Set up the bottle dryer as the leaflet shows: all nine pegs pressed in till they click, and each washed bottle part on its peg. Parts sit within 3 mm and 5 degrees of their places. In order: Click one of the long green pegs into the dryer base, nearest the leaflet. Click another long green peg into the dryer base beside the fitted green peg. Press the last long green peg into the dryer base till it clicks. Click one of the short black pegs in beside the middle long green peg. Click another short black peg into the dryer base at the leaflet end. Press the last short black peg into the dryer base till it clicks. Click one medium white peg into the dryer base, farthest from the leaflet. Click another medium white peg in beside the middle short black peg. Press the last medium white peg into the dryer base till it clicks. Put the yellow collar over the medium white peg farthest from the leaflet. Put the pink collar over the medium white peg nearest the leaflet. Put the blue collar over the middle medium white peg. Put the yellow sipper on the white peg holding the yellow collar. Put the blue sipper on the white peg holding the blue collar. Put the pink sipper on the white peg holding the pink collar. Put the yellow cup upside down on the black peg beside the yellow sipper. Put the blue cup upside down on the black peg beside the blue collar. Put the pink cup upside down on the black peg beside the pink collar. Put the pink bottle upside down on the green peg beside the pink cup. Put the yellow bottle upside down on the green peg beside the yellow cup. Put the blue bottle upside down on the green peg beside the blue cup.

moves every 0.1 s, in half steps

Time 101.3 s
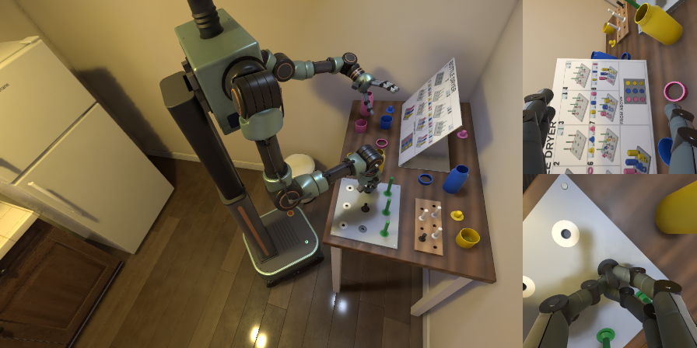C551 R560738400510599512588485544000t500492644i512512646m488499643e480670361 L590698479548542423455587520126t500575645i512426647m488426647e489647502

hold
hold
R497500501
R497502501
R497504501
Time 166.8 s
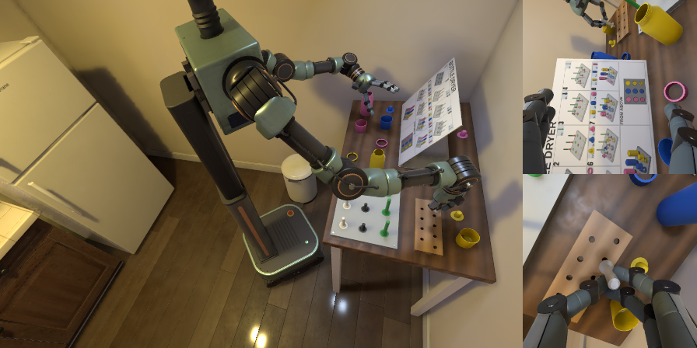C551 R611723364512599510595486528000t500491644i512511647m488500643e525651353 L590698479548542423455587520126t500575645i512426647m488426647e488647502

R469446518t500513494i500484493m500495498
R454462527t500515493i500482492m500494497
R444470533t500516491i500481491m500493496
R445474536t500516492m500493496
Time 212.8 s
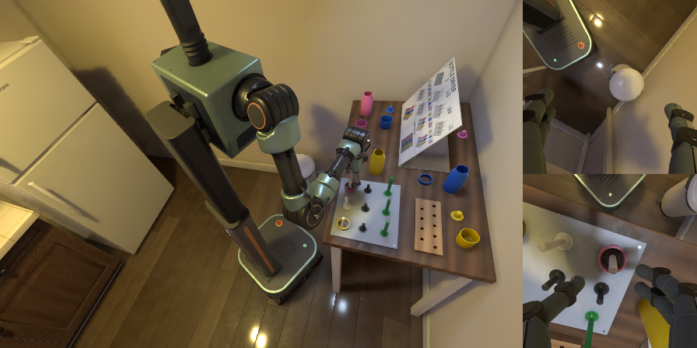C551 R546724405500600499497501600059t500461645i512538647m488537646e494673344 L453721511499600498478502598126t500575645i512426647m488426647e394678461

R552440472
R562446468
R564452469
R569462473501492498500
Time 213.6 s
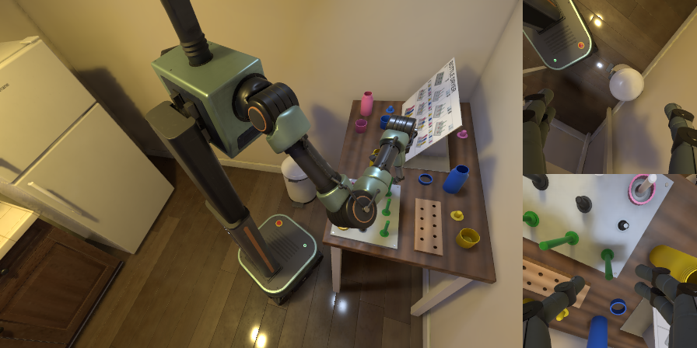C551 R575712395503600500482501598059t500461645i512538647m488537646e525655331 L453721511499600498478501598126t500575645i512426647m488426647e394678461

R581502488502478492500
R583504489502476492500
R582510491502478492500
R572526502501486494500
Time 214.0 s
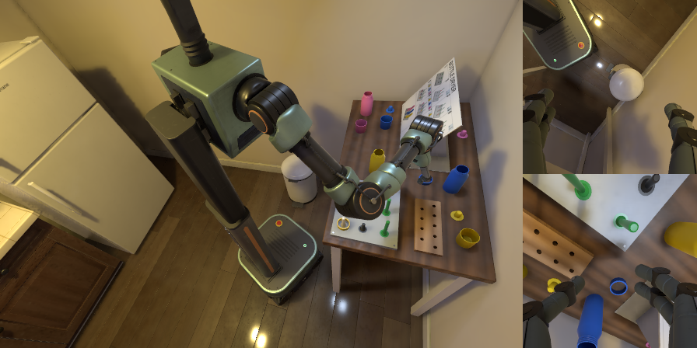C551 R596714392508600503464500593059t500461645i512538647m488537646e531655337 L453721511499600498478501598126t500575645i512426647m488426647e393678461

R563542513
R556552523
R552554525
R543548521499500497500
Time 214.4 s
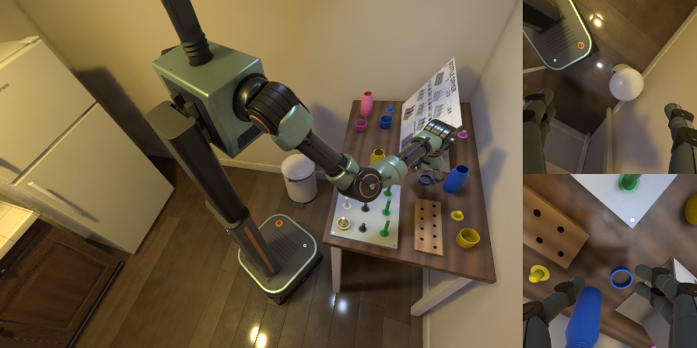C551 R609726397508600503463500593059t500461645i512537647m488537646e535660354 L453721511499600498478501598126t500575645i512426647m488426647e394678461

R535540515
R524528510
R516518508
R506508505
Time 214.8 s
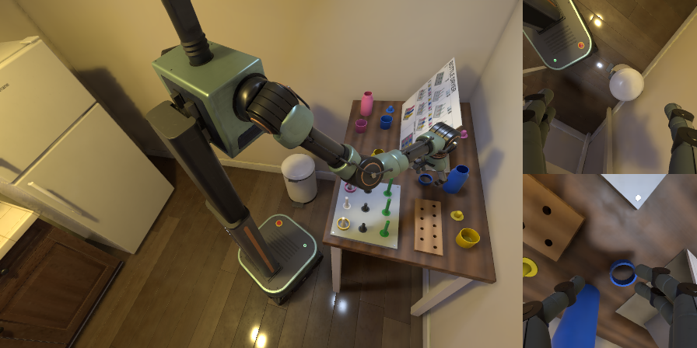C551 R614731399508600503463501593059t500461645i512537647m488537646e538659364 L453721511499600498478501598126t500575645i512426647m488426647e393678461

hold
hold
hold
hold
R497502501
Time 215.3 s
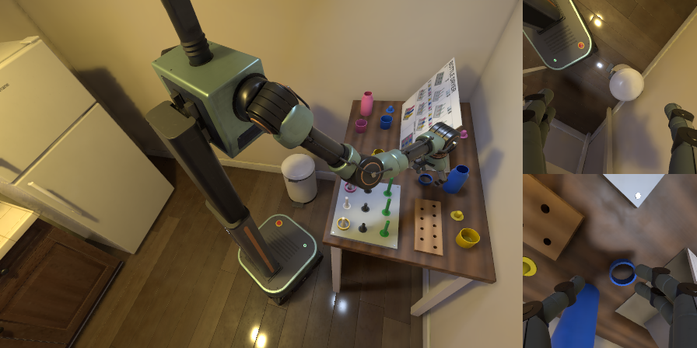C551 R614732399509600503463501593059t500461645i512537647m488537646e538659364 L453721511499600498478501598126t500575645i512426647m488426647e393678461

R498506504
R499510506
R499514511
R502520514
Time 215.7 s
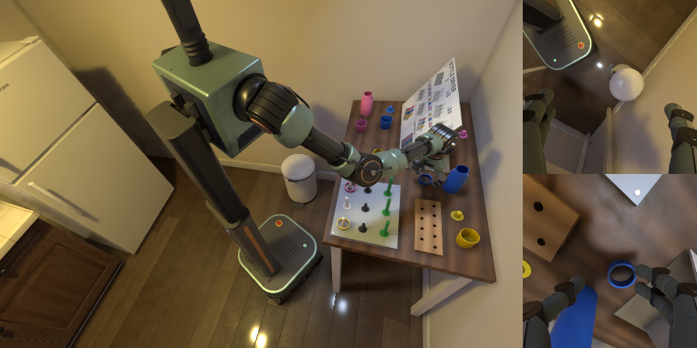C551 R615734400509600502463501593059t500461645i512537647m488537646e539659367 L453721511499600498478501598126t500575645i512426647m488426647e393678461

R504522515
R504524515
R504524515t500501500
R507522512t500504500i500497500m500497500
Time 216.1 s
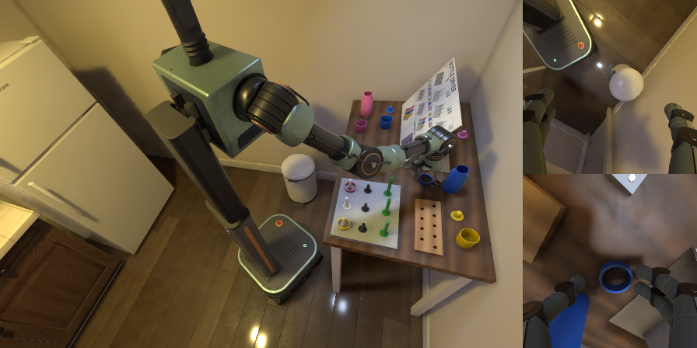C551 R616740404509600503463501593059t500462645i512537647m488537646e541658374 L453721511499600498478501598126t500575645i512426647m488426647e393678461

R511522510t500501500i500499500m500500501
R509518509m500499500
R505514507
R502512505
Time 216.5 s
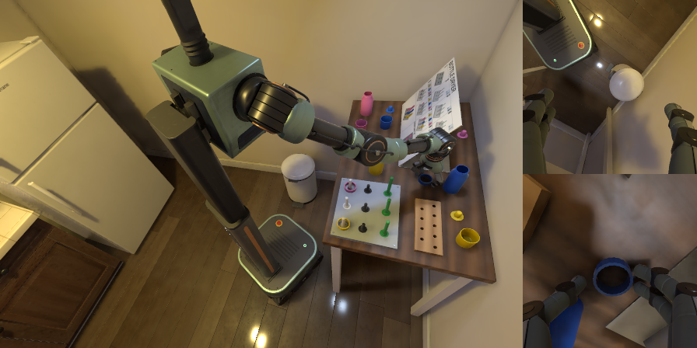C551 R618745406509600503463501593056t500463645i512536647m488536647e545653381 L453721511499600498478501598126t500575645i512426647m488426647e393678461

R499506502
R498502499m500501500
hold
hold
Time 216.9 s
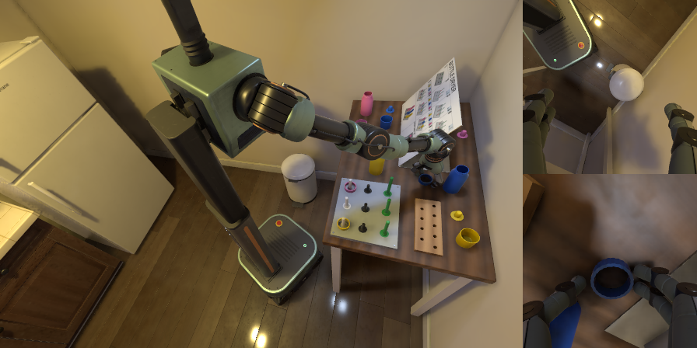C551 R619747406509600503463501593056t500463645i512536647m488536646e547651384 L453721511499600498478501598126t500575645i512426647m488426647e393678461

hold
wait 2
R496494500
hold
R496496498
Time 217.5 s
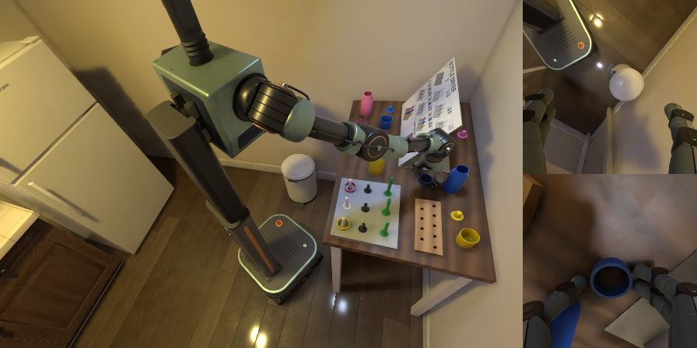C551 R619746407509600503463501593056t500463645i512536647m488536646e546651383 L453721511499600498478501598126t500575645i512426647m488426647e393678461

hold
hold
Rt500505500i500495500m500495500
hold
Rt500505500i500495500m500495500
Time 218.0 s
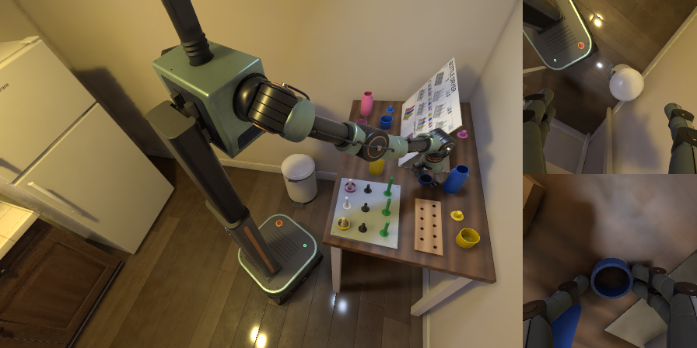C551 R619746406509600502463501593050t500466645i512533647m488534646e546651383 L453721511499600498478501598126t500575645i512426647m488426647e393678461

Rt500505500i500495500m500495500
Rt500505500i500495500m500495500
Rt500505500i500495500m500495500
Rt500501500i500499500m500499500
Rt500505499i500496499m500497499
Rt500509497i500493498m500494498
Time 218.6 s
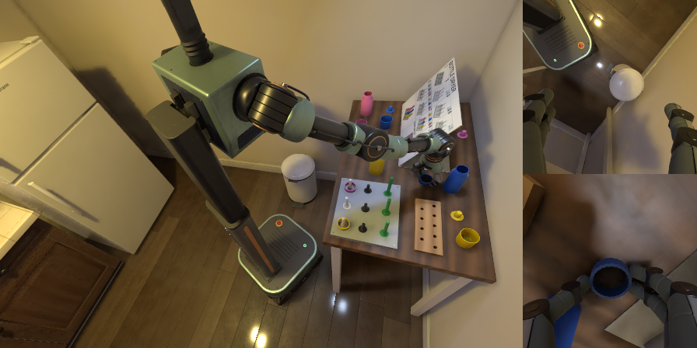C551 R619746406509600503463501593044t500469646i512530647m488529647e546651383 L453721511499600498478501598126t500575645i512426647m488426647e393678461

Rt500512497i500491498m500492498
hold
Ri500491498m500492499
hold
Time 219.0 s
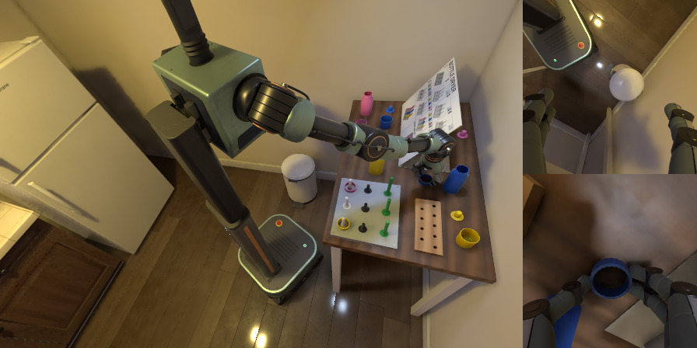C551 R619746406509600502463501593042t500470645i512530647m488529646e546651383 L453721511499600498478501598126t500575645i512426647m488426647e393678461

hold
R495488496
R491478491
R487466485
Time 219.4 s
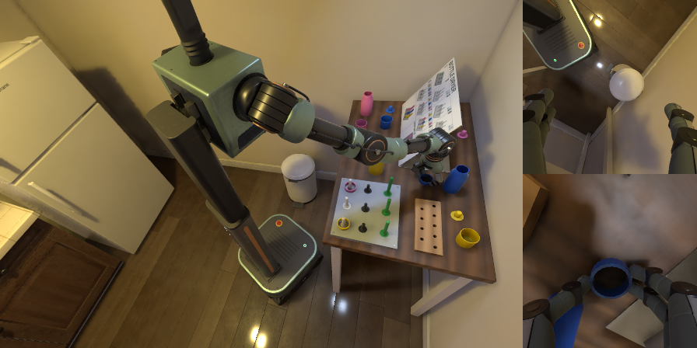C551 R618745406509600502463501593042t500470645i512530647m488529647e544654380 L453721511499600498478502598126t500575645i512426647m488426647e393678461

R485456481
R483448476
R478444472
R473442469500500500500
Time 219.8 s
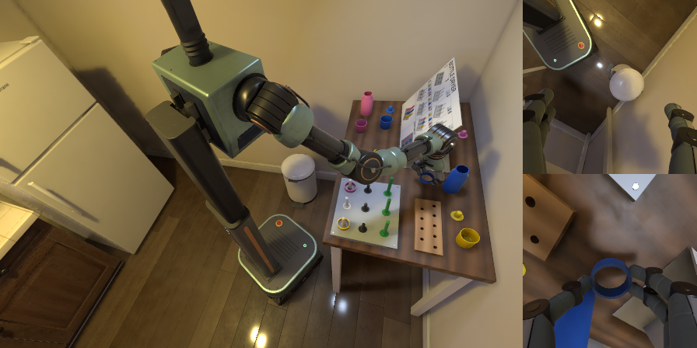C551 R615734401509600502463501593041t500470645i512530647m488528647e539659367 L453721511499600498478501598126t500575645i512426647m488426647e393678461

R465442467
R460444467
R459446469
R459446469
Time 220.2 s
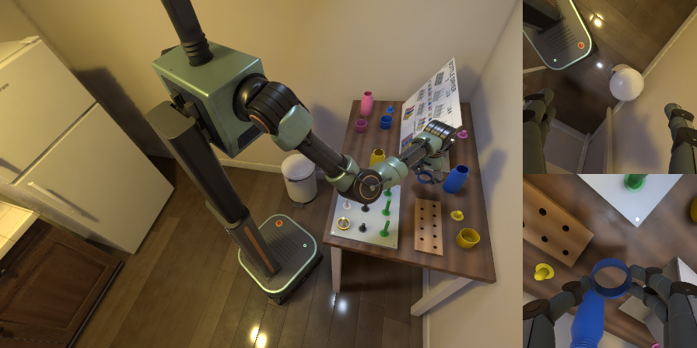C551 R607722394510599502463502593041t500470645i512530647m488528647e534659350 L453721511499600498478501598126t500575645i512426647m488426647e393678461

R458446468
R452452470499504502500
R447460472500508500500
R437478483502518501500
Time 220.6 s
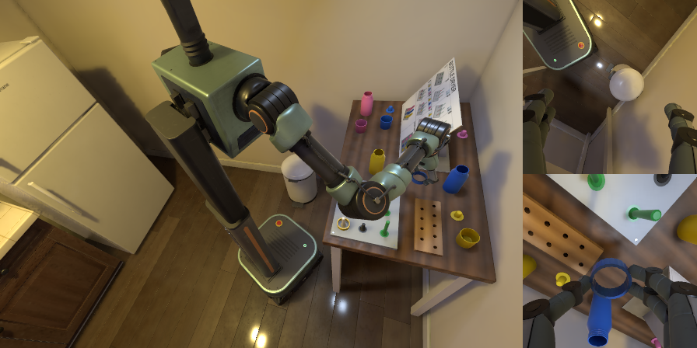C551 R597712388510599501466502594041t500470645i512530647m488528647e532651333 L453721511499600498478501598126t500575645i512426647m488426647e393678461

R427492494501526503500
R425498499499530502500
R424500501500532500500
R425498499500532500500
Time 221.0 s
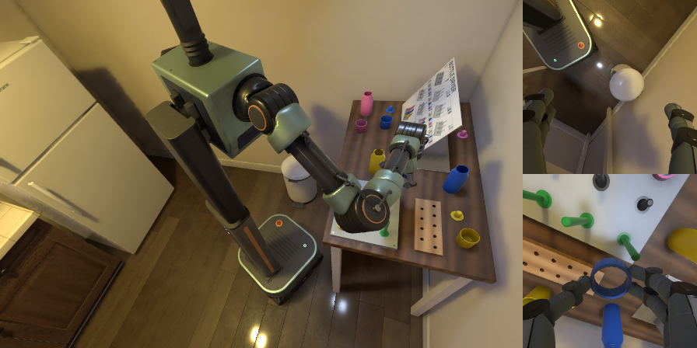C551 R582712387510599500487502599041t500471645i512529647m488528647e528646323 L453721511499600498478501598126t500575645i512426647m488426647e394678461

R426498497502530501500
R428498496502530501500
R428500498499528502500
R430508497499520502500
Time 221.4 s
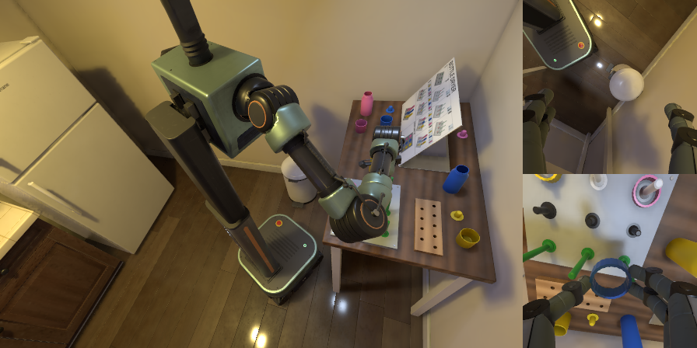C551 R566712387510599497509502600041t500471645i512529647m488528647e525642317 L453721511499600498478501598126t500575645i512426647m488426647e394678461

R428518496500512500500
R429524495
R432526494
R432528494
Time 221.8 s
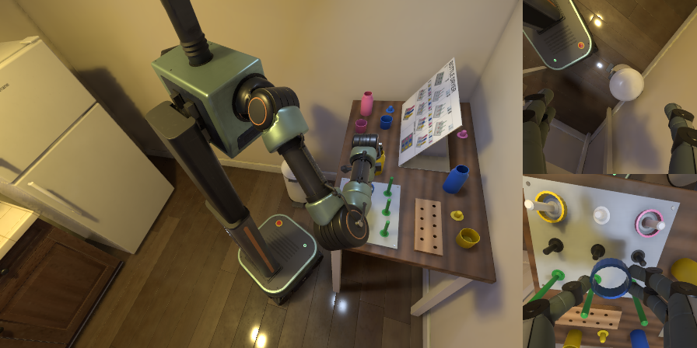C551 R553716386510599497514502599041t500471645i512529647m488528647e514647315 L453721511499600498478501598126t500575645i512426647m488426647e394678461

R432528494501500503500
R431528496
R436532498500500500500
R458546500
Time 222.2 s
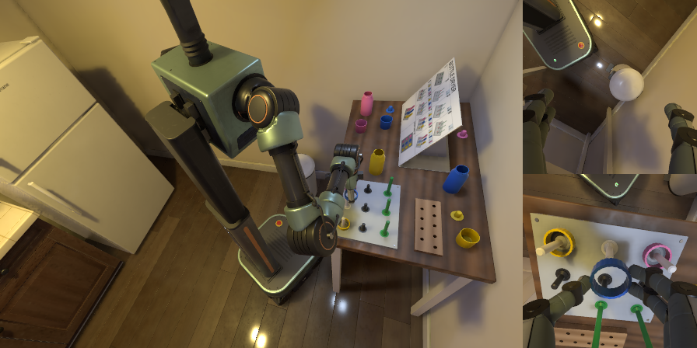C551 R539723385509600497514501599041t500471645i512529647m488528647e496654316 L453721511499600498478501598126t500575645i512426647m488426647e394678461

R480560499
R494560499
R500550500
R502534501
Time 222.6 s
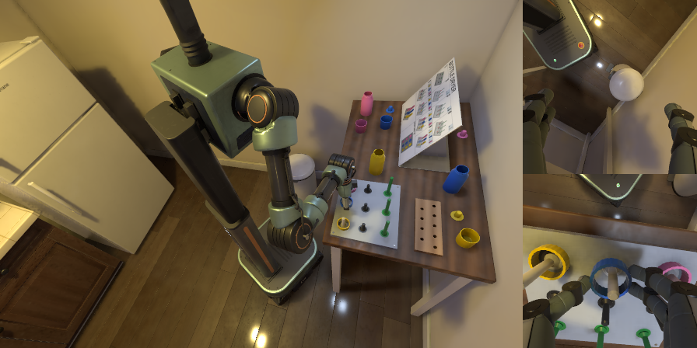C551 R535736385509600497514502599041t500471645i512529647m488528647e484661323 L453721511499600498478501598126t500575645i512426647m488426647e394678461

R500524500
R500512500
hold
hold
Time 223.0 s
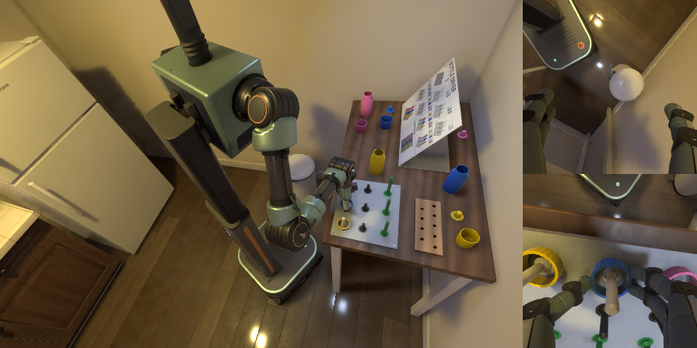C551 R535740385509600497514502599041t500471645i512529647m488528647e483663325 L453721511499600498478501598126t500575645i512426647m488426647e394678461

R498500499
hold
R500500500
R502500501
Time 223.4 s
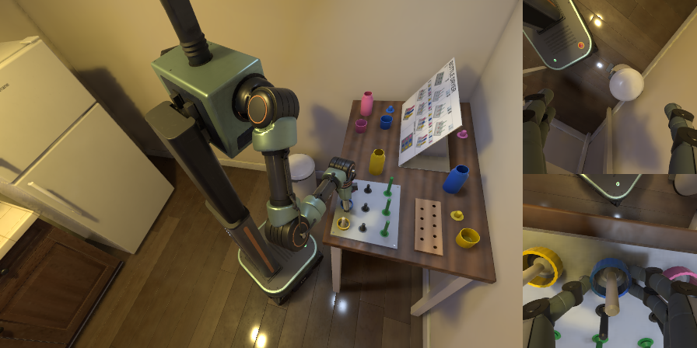C551 R535740385509600497514502599041t500471645i512529647m488528647e483663325 L453721511499600498478501598126t500575645i512426647m488426647e394678461

R502502501
R500504500
R500504500
R498504499
